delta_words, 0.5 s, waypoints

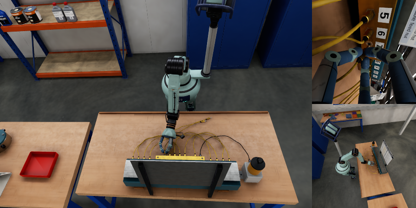R -58 1248 606, -25 37 -90, -53 -83 -19, 9, tips 0 -12 146, 9 5 145, -12 10 147. Base. Camera 1310, -8 78 62, 100 10 0

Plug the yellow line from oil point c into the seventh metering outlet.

R down 1 near 2 tipaway 0 close 9t500504498i499500499m504497499 B500500500
